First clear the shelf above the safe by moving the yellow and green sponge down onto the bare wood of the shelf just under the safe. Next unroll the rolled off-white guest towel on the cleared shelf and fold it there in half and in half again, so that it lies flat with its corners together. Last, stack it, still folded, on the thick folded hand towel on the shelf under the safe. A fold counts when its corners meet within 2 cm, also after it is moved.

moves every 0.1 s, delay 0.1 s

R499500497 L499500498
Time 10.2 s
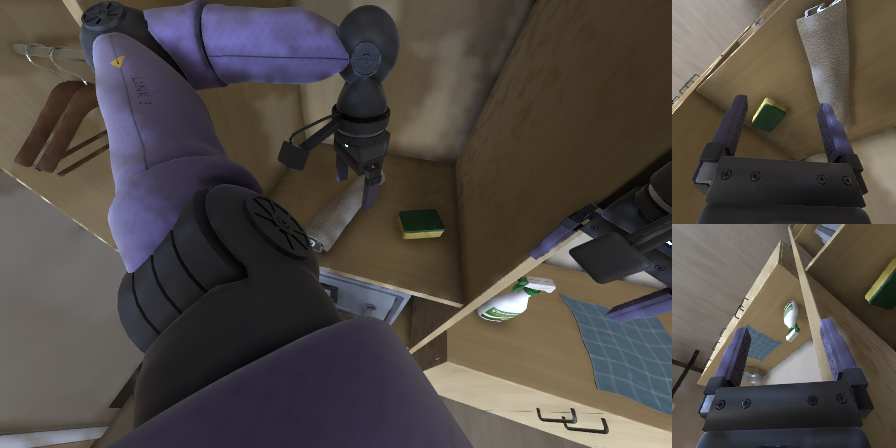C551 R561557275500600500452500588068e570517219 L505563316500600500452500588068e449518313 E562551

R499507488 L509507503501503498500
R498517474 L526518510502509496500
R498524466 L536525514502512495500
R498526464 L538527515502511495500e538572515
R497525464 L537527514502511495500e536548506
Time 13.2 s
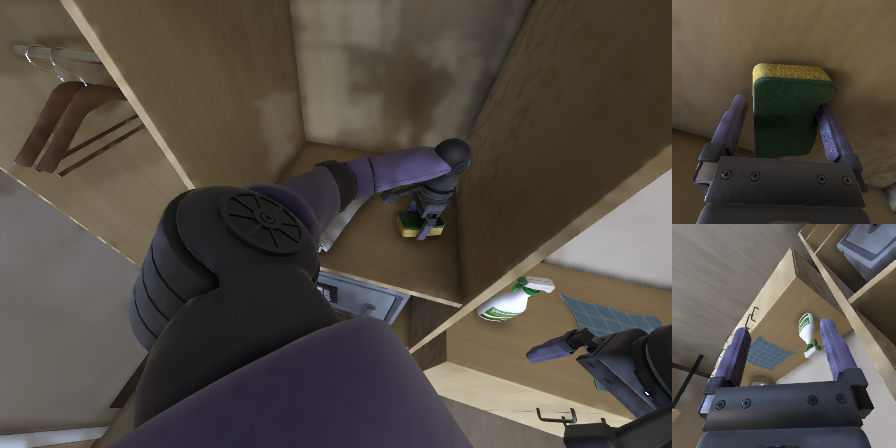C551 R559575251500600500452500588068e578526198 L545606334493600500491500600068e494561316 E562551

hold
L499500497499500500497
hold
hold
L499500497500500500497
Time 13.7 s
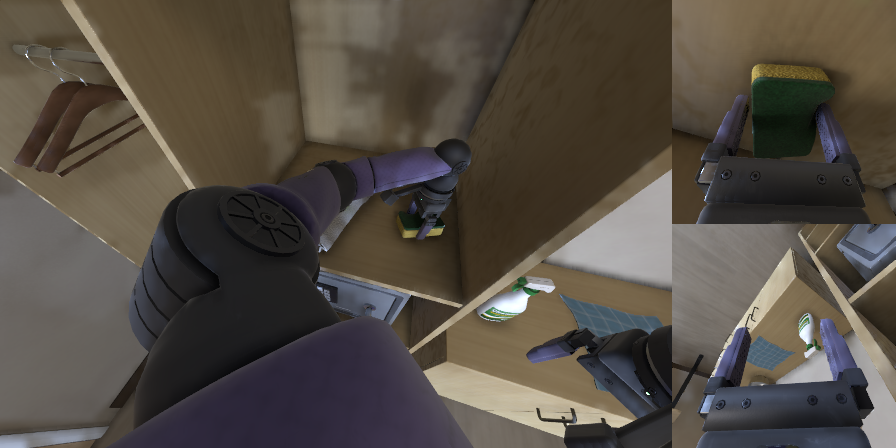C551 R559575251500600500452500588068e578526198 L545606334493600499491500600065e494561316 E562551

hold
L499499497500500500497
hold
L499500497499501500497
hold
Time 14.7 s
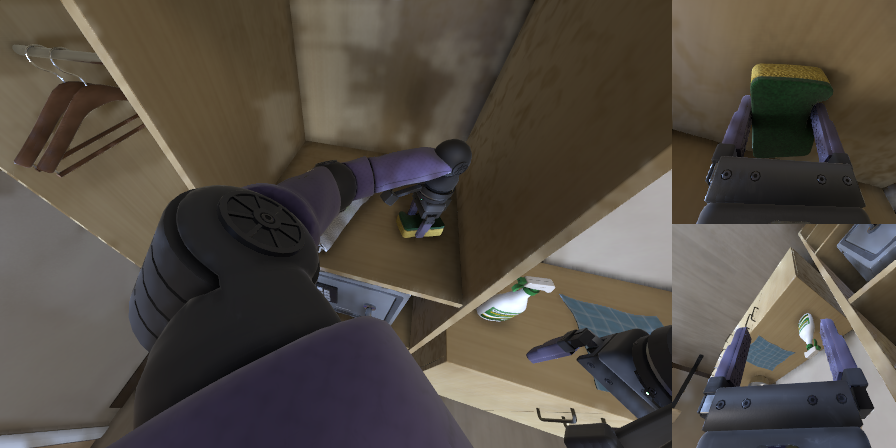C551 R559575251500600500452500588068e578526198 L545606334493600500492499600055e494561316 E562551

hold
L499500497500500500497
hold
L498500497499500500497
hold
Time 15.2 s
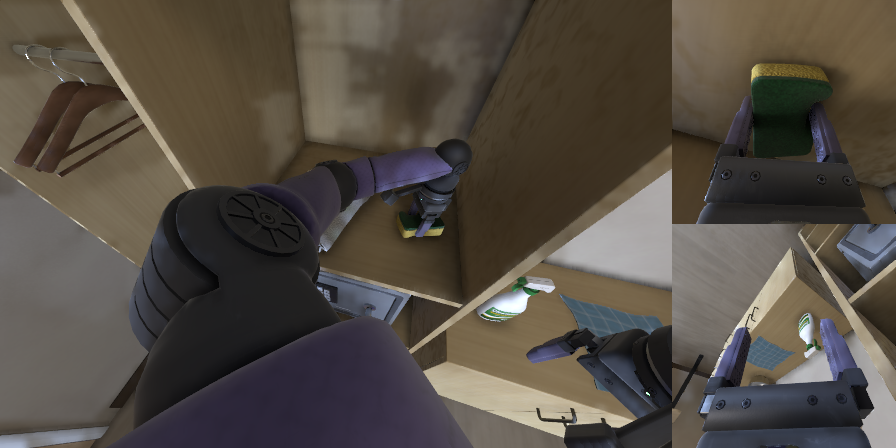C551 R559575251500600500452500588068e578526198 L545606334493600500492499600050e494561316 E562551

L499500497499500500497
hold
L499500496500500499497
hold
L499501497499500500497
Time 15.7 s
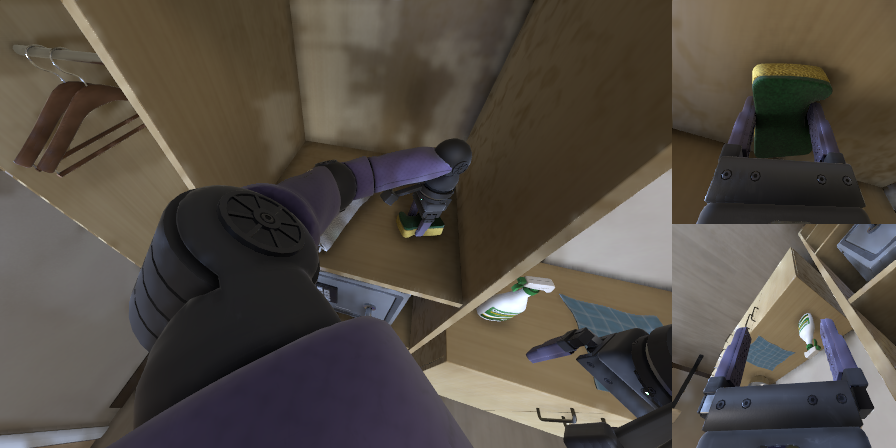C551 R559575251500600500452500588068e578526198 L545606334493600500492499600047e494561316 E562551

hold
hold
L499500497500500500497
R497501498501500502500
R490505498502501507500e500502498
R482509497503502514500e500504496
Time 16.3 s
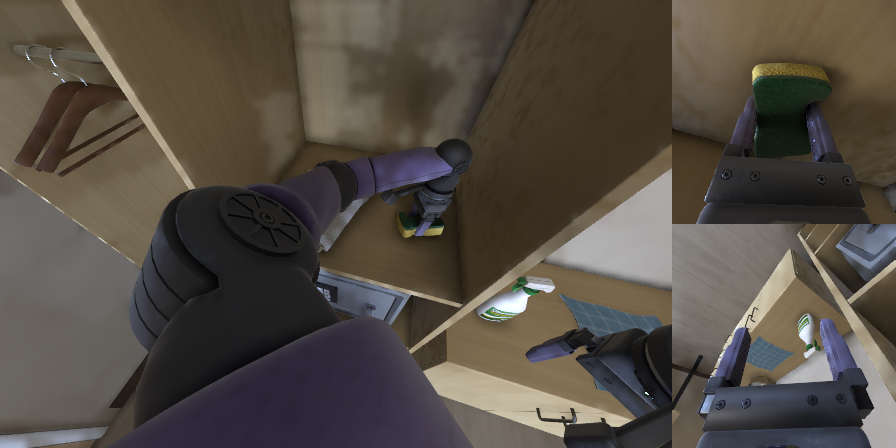C551 R559575251498600500452499588068e578527198 L545606334493600500492499600045e495561316 E562551

R474511498504503521500e501507493
R467511500506506527500e502511488
R463508503509511532500e501513485
R463502507511518535500e500514482 L498501497e504502499
R469497512511525537500e499515480 Le503500500
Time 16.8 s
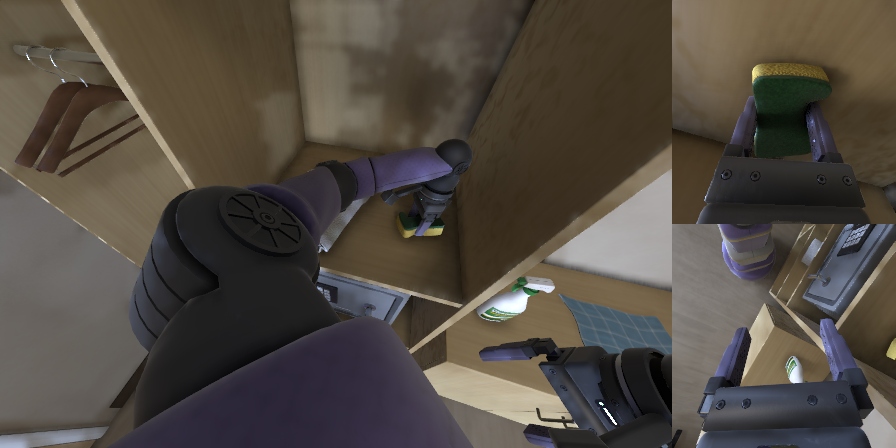C551 R544581252457590512468472591068e578531192 L545606334493600500492499600045e495561316 E562551

R482494518511532537500e498515478
R499495521509540534500e496516477
R518502519505547530500e494517475
R535514512500551525500e493514476
R547528500494552520500e492512477
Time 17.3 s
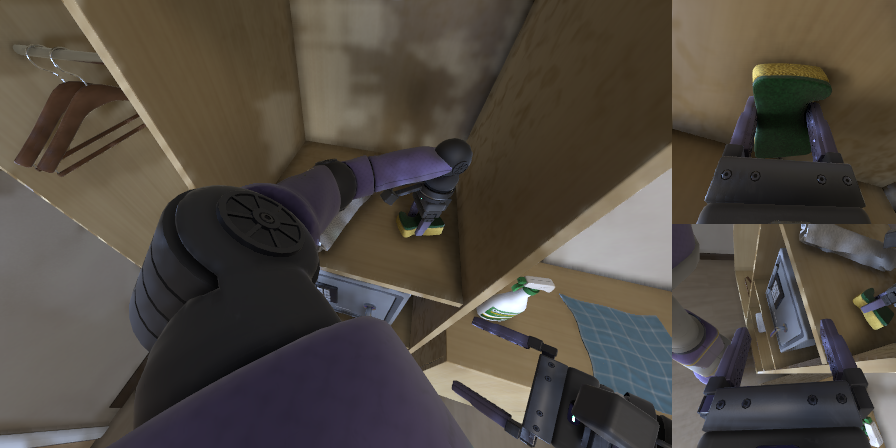C551 R537579262435549559542459581068e577538180 L545606334493600500492499600045e494561317 E562551

R551540485487551514500e491511478
R547549470481547510500e491509480
R539550458479542508500e491507482
R529548451477535506500e492505486
R518542451478527504500e494503490
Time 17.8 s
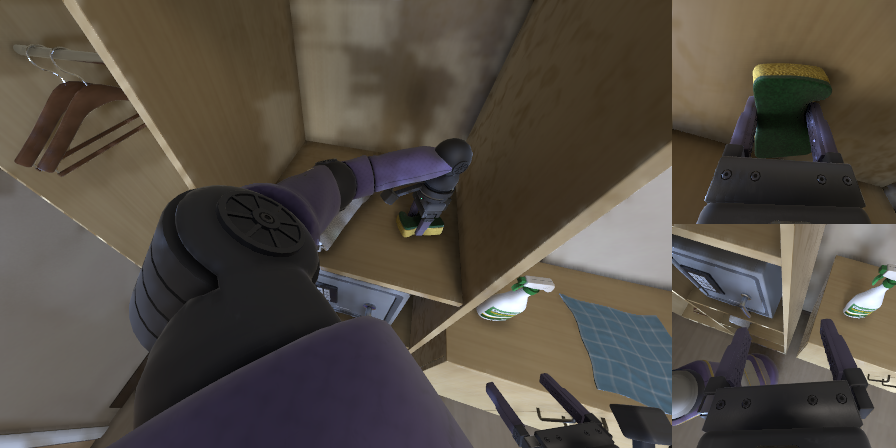C551 R564601253500557582599492506068e571544167 L545606334493600500492499600045e494561317 E562551

R509532457482520503500e495503493
R504520469487513502500
R501510483493507501500
hold
L499501498499500500497
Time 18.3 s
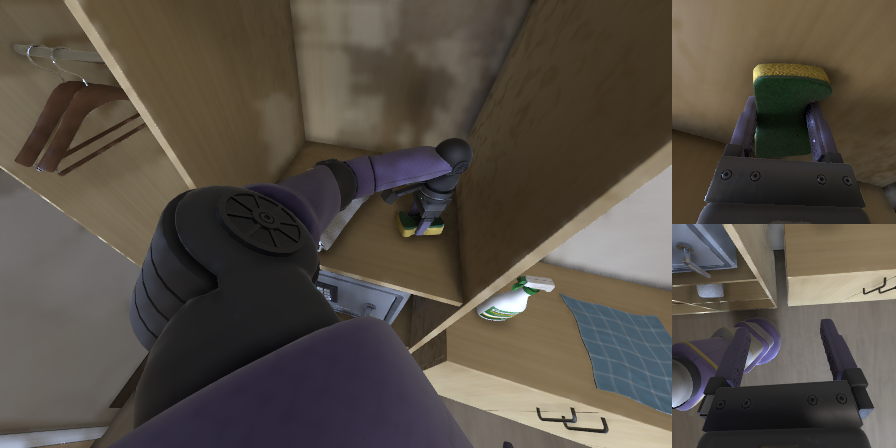C551 R570616234520578559597495475068e569545163 L545605334493600500492499600045e494560317 E562551

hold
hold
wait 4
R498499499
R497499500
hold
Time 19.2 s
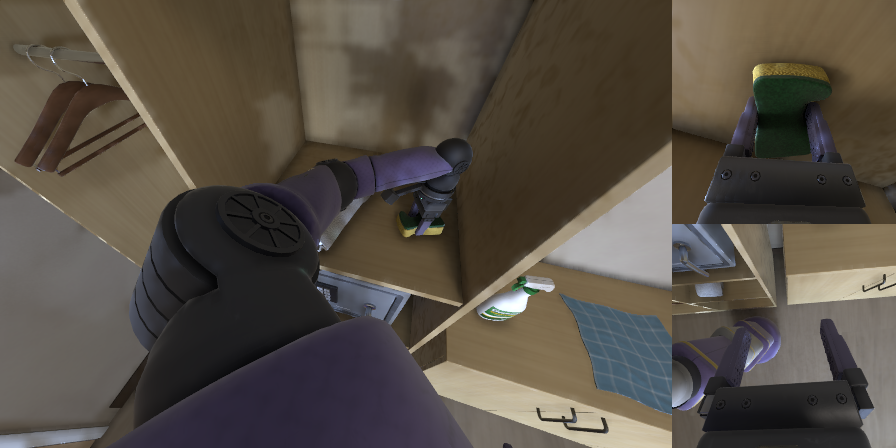C551 R570616234520578559596494474068e569545163 L545606334493600500492499600044e495560317 E562551

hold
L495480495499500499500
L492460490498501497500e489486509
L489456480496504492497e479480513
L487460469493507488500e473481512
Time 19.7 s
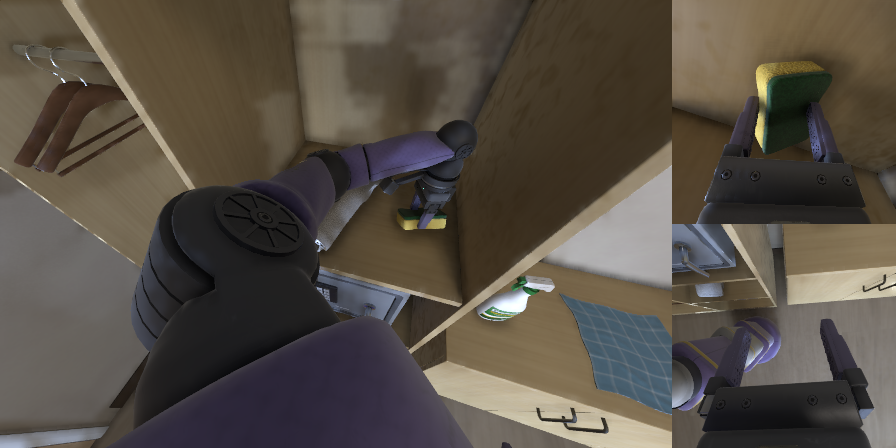C551 R569616234520578559597494474068e568545163 L543595331497600498494501600046e491558319 E562551

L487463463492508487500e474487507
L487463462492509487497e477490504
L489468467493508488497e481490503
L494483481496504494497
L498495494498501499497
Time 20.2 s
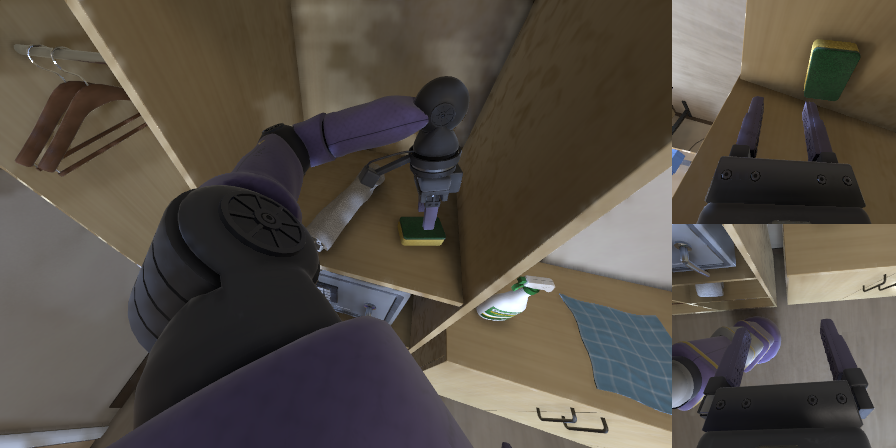C551 R570616234520578559596494474068e569545163 L538577314518597486509512599036e477550323 E562551

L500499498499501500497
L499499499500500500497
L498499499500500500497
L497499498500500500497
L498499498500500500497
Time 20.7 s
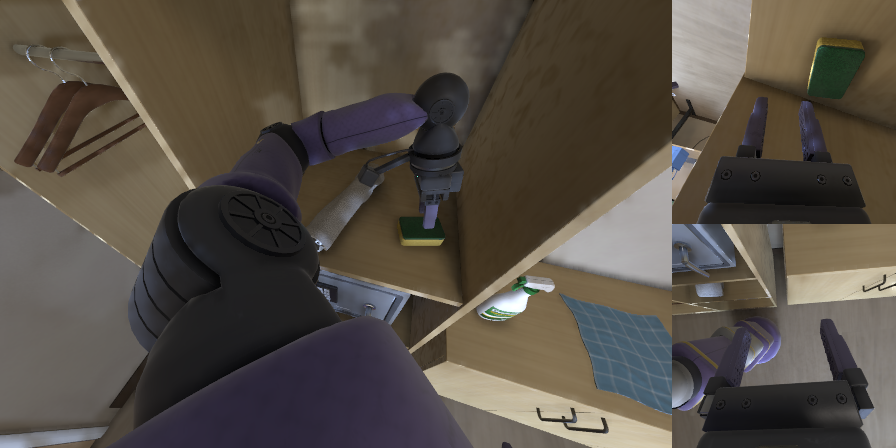C551 R570616234520578559596494474068e569545163 L538576314518597485510514599029e476549323 E562551

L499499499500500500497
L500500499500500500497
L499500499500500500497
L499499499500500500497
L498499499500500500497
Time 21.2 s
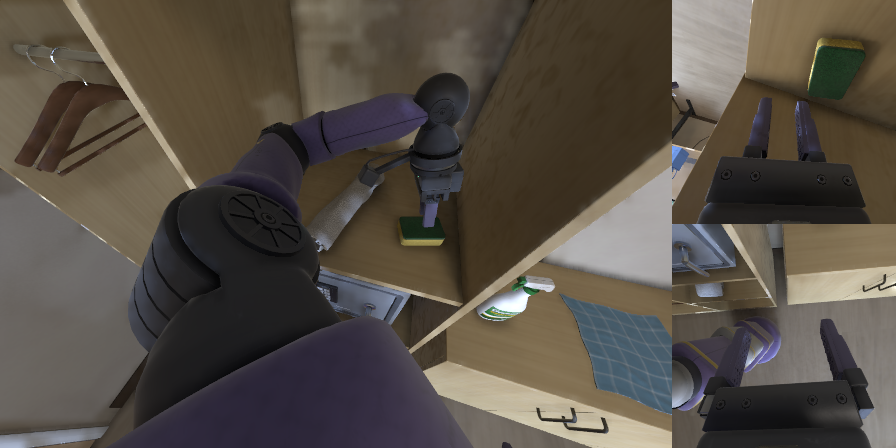C551 R570616234520578559596494474068e569545163 L538576314518597485510514599021e476549323 E562551

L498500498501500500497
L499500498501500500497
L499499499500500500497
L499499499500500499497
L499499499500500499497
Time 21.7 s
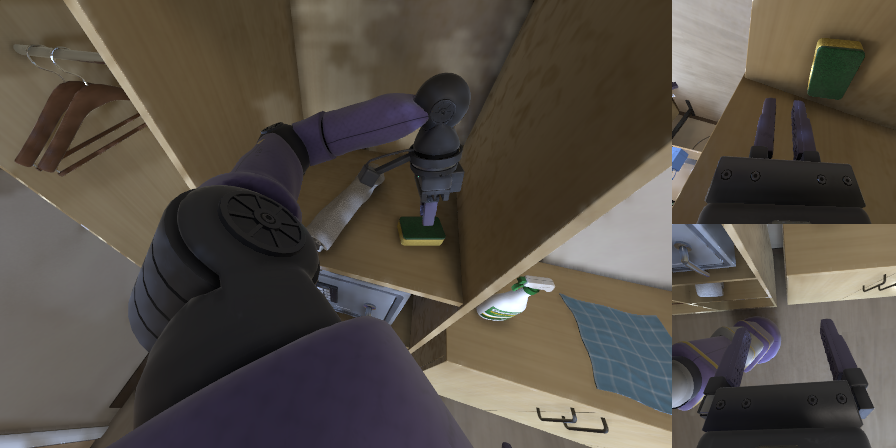C551 R570616234520578559596494474068e569545163 L538576314518597485510513599015e477549323 E562551

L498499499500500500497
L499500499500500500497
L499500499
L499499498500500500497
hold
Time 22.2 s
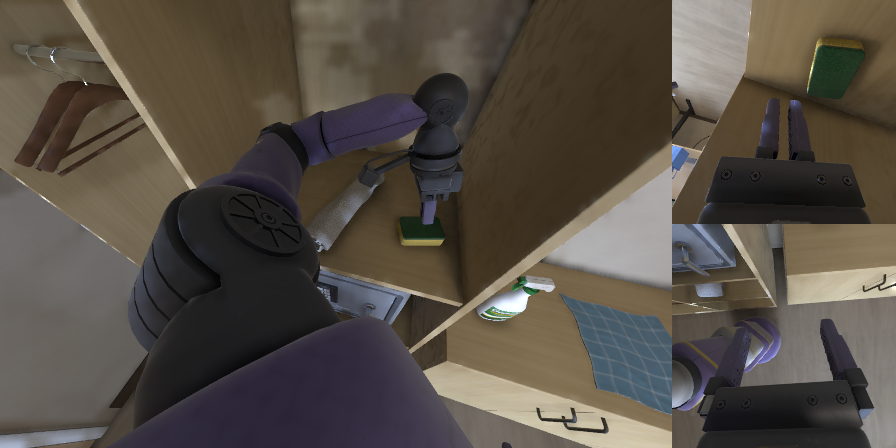C551 R570616234520578559596494474068e569545163 L538576314518597485510513599002e476549323 E562551

L499500500500500500540
L502506506502499502540
L506513513505497505540
L508516517506497506540
L509517517506497506536
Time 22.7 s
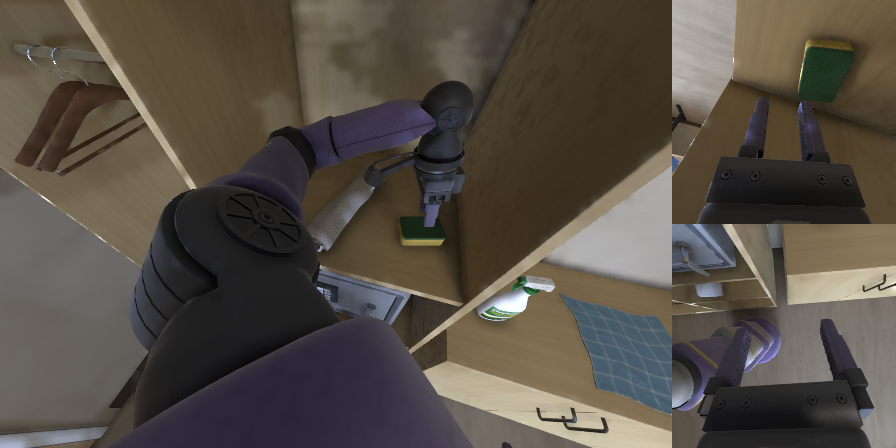C551 R570616234520578559596494474068e569545163 L540580318514599490507510599035e479551323 E562551

L508516516506497506500
L507516515506498505511
L505518512505498505500
L502520509503498505500
L500521505502499504500
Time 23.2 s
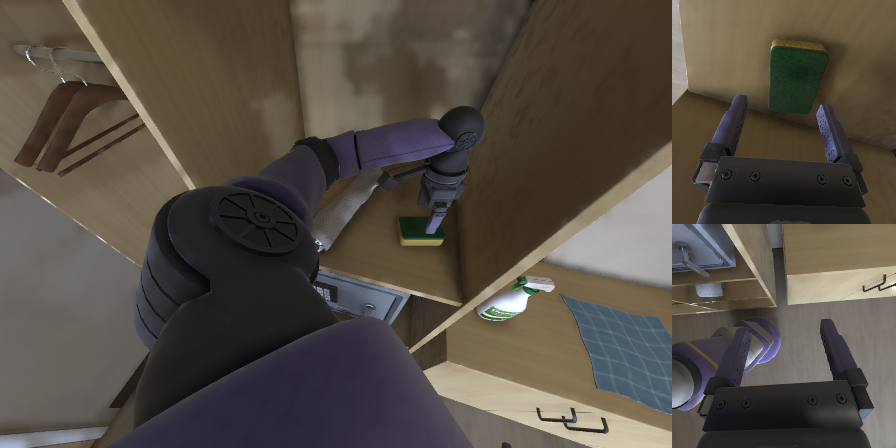C551 R569616234520578559596494474068e569545163 L544589326504600498502501600068e487554321 E562551

L499521502501499503500
L498513500501500502500
hold
L499499499500500500500
L499499499
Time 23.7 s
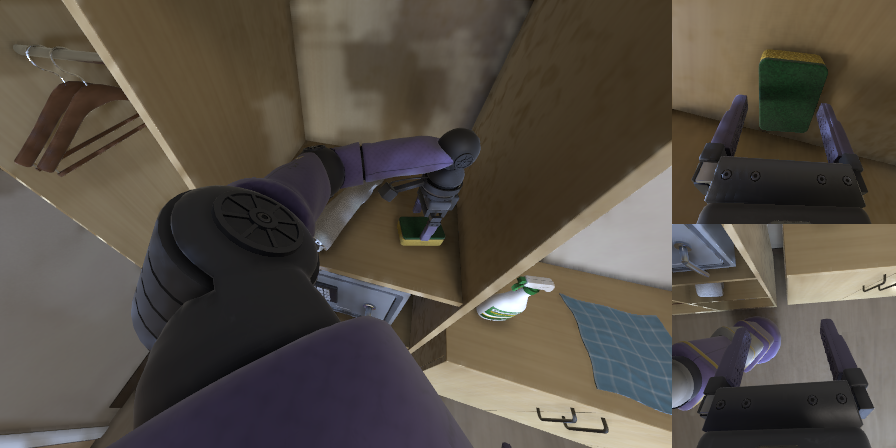C551 R569616234520578559596494474068e569545163 L544598328498600500501500600068e489556320 E562551

hold
hold
hold
L498499499
L497499499
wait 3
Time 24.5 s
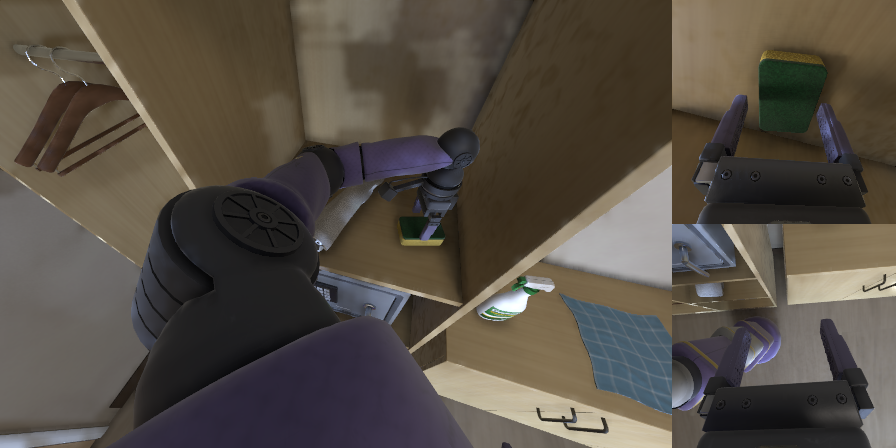C551 R569616234520578559596494474068e569545163 L544598328498600500501500600068e489556320 E562551

L499500501
L500502502
L500508501
L499514500
L499517499
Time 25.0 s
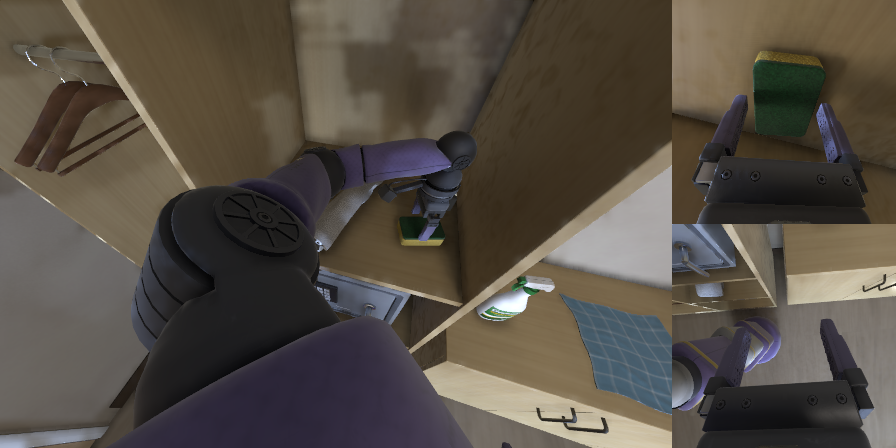C551 R569616234520578559596494474068e569545163 L545601329498600500501500600068e490557320 E562551

L499516499
L498510499
hold
hold
hold
L499499499500500500497
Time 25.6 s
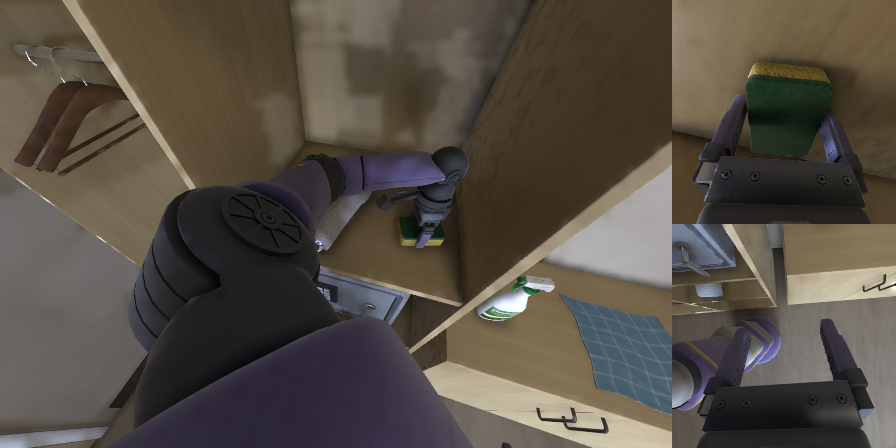C551 R569616234520578559596494474068e569545163 L545606329498600500501500600068e490559319 E562551

L499499499500500500497
L499499499500500500497
L499499499500500500497
L499499499500500500497
hold
L498499498500500500497
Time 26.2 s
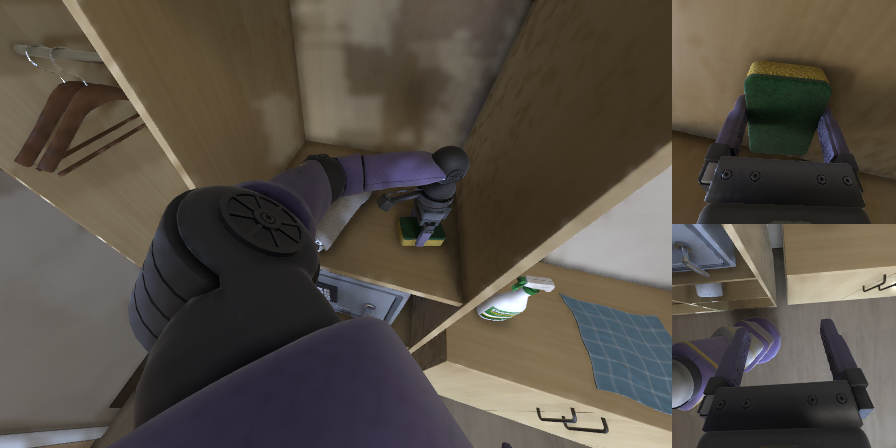C551 R569616234520578559596494474068e569545163 L545606329498600500501500600062e490559319 E562551

hold
L499499499500500499497
hold
L498500499500500500497
hold
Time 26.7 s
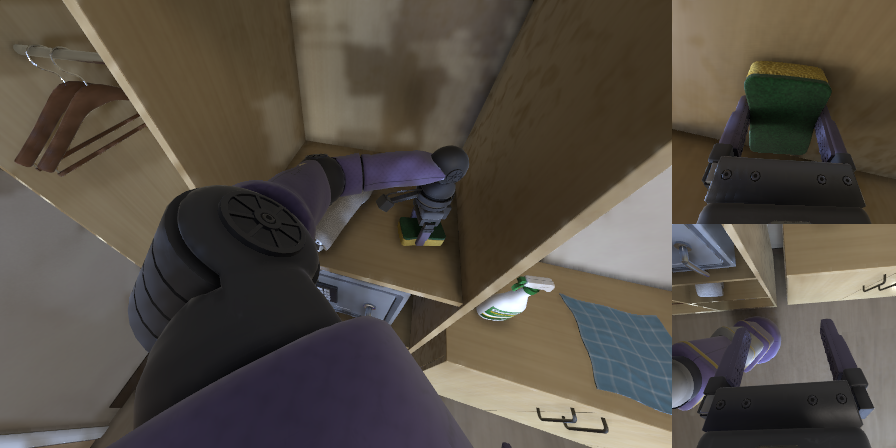C551 R569616234520578559596494474068e569545163 L545606329499600500501500600057e490559319 E562551

L499499499501500500497
L499499499
L498500499500500500497
hold
L499499499500500500497
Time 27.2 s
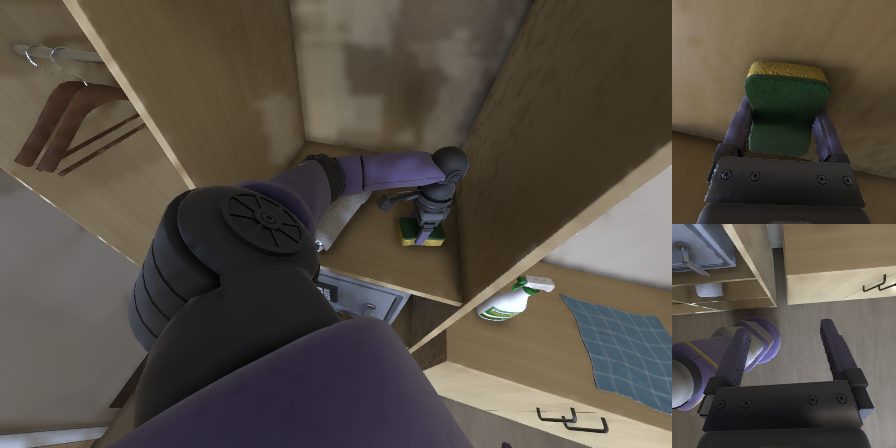C551 R569616234520578559596494474068e569545163 L545606329498600500501500600054e489559319 E562551

hold
L499500499500500500497
hold
L498499499500500500497
hold
L499500499500500500497
hold
L499499499500500500497
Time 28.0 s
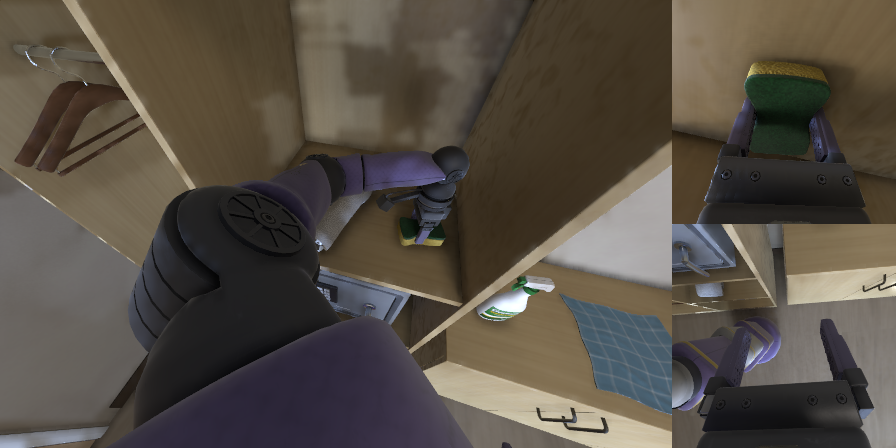C551 R570616234520578559596494474068e569545163 L545606329498600500501500600048e490559319 E562551

hold
L498500499500500500497
L498500498500500500497
L499500498500500500497
L499500499500500500497
L498499499500500499497
L498499499500500499497
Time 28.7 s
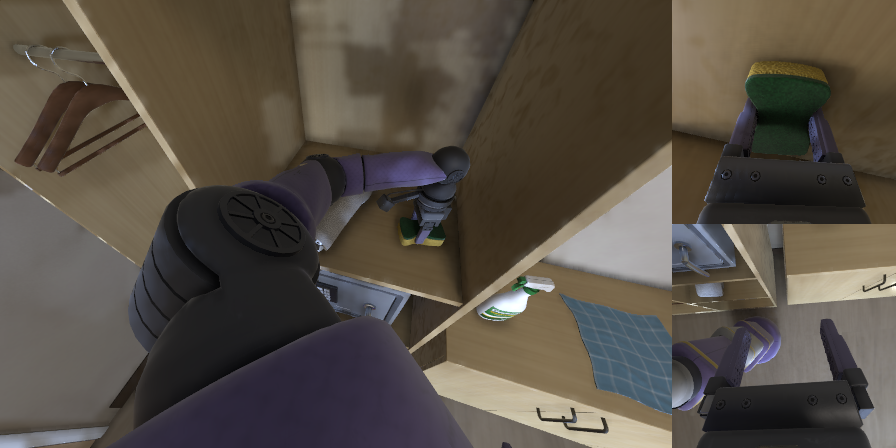C551 R570616234520578559596494474068e569545163 L545606329498600500501500600046e490559319 E562551

L499500499500500500497
L499500499500500500497
L499500499500500500497
L498500499500500500497
L498498499500500500497
L497486498500500500497
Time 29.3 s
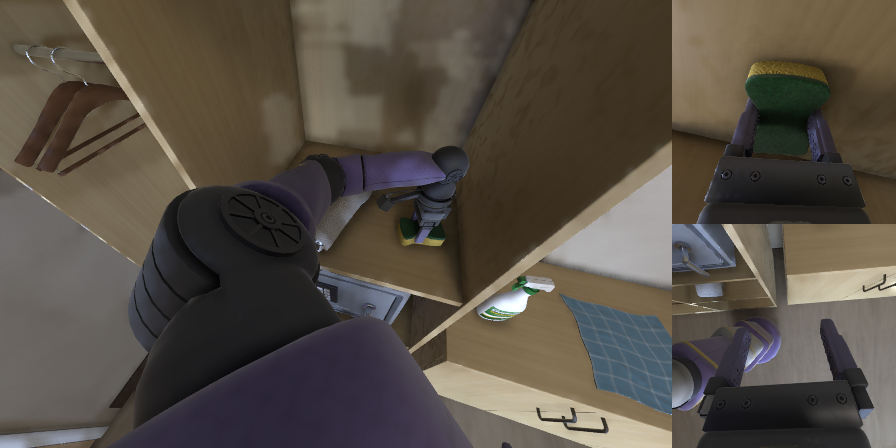C551 R570616234520578559596494474068e569545163 L545606329498600500501500600044e490559319 E562551

L496472496500500500497
L493465489498501497497
L490463480496503493497
L488462472494505490497
L488461467492506488497
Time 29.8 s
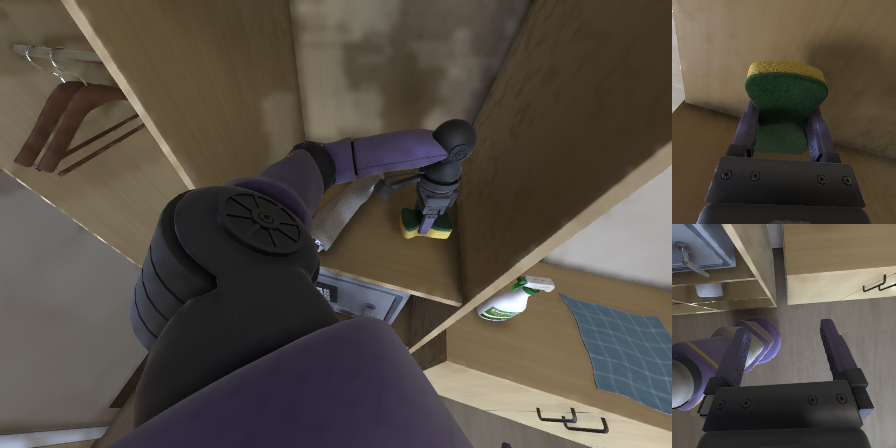C551 R569616234520578559596494474068e568545163 L542592324504600497504503600042e485555321 E562551

L488461465491507488497
L488463465491507488497
L489470465491507489497
L489478466492507491497
L490491466492508494497
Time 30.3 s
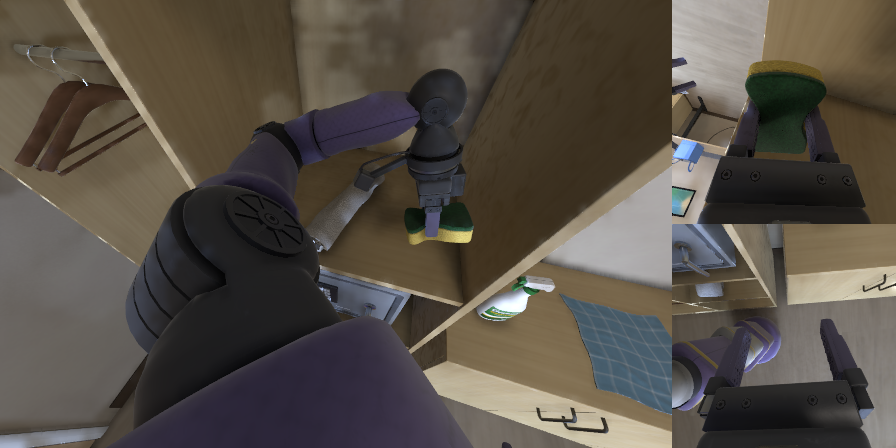C551 R570616234520578559596494474068e569545163 L536572306524595481518514597041e473548323 E562551

L491504466493509497497e494500499
L491517467494509500497
L491528468494510502497
L492536468494511504497
L492540468495511505497
